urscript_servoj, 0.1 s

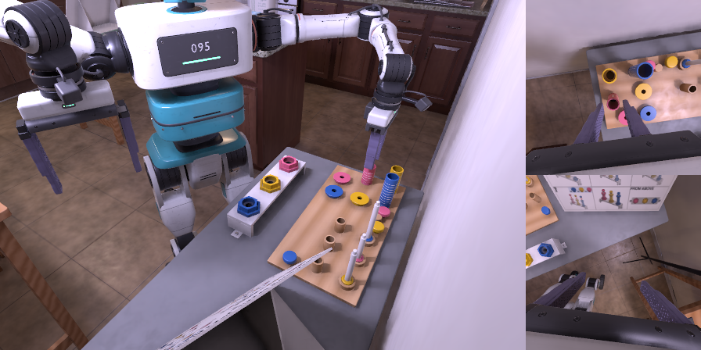R joints -27 127 40 111 -57 85 -139, 393 -299 247, 0 0 -100, 0 -100 0, 128. L joints 101 67 -104 103 93 -85 65, 444 365 93, 0 0 -100, 51 -86 0, 45. Torso joints 380. Base. Camera 960 -245 626, -69 36 -62, 46 89 0
servoj([-0.4744, 2.2185, 0.6978, 1.9344, -0.9989, 1.4782, -2.4344]) # right
rq_move(0) # right
servoj([1.7555, 1.1712, -1.8072, 1.7918, 1.6222, -1.4898, 1.1424]) # left
rq_move(166) # left
set_torso([0.380])
set_base([0.000, 0.000, 0.0000])

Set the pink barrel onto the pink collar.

servoj([1.7280, 1.1700, -1.8144, 1.7905, 1.6051, -1.4601, 1.1433]) # left
set_base([0.000, 0.000, 0.0002])
